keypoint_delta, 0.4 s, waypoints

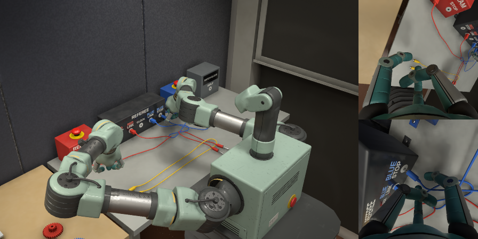R -50 974 1595, -37 87 34, 63 50 -59, 33, tips 0 28 103, 20 11 146, -20 12 147. L -250 862 1084, -15 87 48, -25 -50 83, 33, tips 0 -29 102, 20 -11 147, -19 -11 147. Base. Camera 1027, 0 53 85, 100 -1 0

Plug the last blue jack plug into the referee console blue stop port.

R500500499508505495492494509t500500500i492496501m508495501 L501500501500502495498498502t500501499i500500500m500500500 B500500500
